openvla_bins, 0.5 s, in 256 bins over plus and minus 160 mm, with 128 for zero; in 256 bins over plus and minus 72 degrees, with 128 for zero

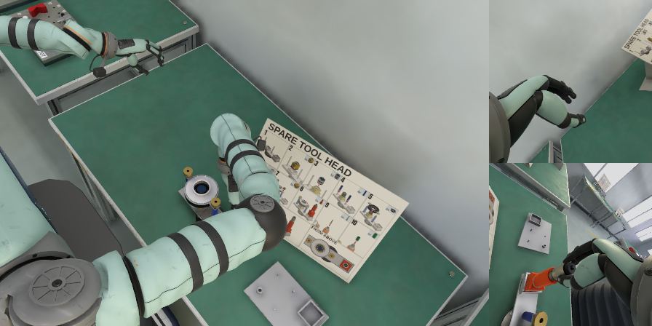R -20 110 965, -10 55 83, 16 83 -53, 20, tips 13 22 104, 20 54 105, 5 55 105. L -247 -260 1055, 34 42 84, -83 56 6, 34, tips 13 -16 105, 20 -62 106, 5 -62 105. Base. Camera 1080, 10 -55 -83

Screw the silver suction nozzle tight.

128 129 128 119 183 210 15 128 130 127 128 127 128 128 127 128 128 128 128 128 128 128 106 128 128 128 128 128 128 128 128 128 128 128 128
